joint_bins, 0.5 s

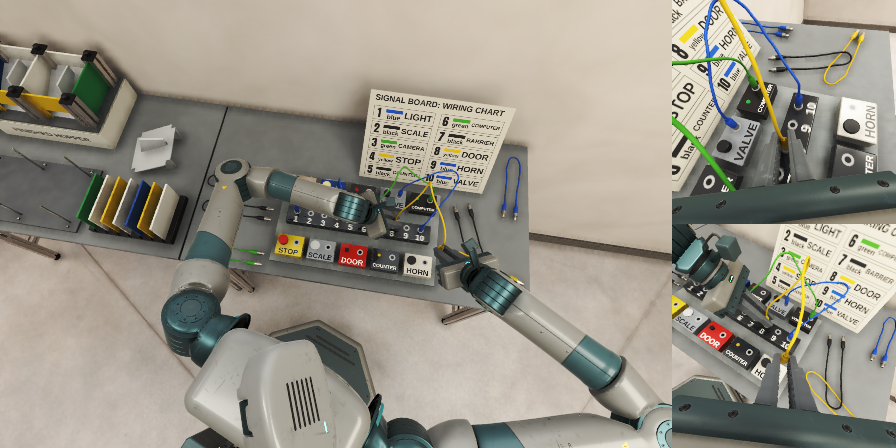R joints 101 58 -96 137 -106 60 -140, 528 -157 205, 41 40 -82, 71 -71 0, 12. L joints 65 30 -74 120 -132 74 -140, 597 -9 75, 42 -43 -80, -71 -70 0, 13. Torso joints 714. Base. Camera 150 -53 1157, 30 17 -94, 49 -87 0

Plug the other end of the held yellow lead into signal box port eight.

128 128 128 128 128 128 128 1 125 129 127 127 125 126 127 0 128 128 128 128
